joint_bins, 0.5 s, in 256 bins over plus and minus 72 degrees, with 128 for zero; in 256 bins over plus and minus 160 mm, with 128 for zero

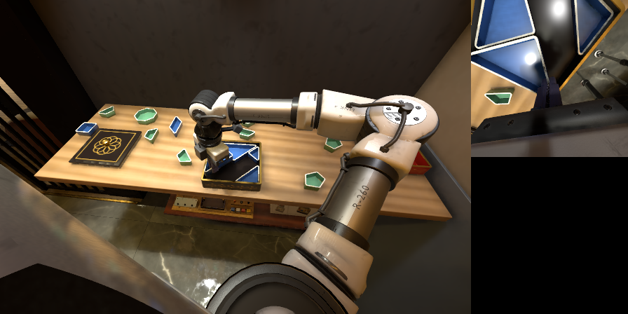R joints 18 106 -92 119 -77 80 122, 551 283 69, 0 0 -100, -37 -93 0, 3. Torso joints 605. Base. Head 28 48. Camera 240 37 555, 59 31 -74, 47 -88 0

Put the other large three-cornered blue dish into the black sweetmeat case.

127 127 125 128 125 126 129 1 128 128 128 128 128 128
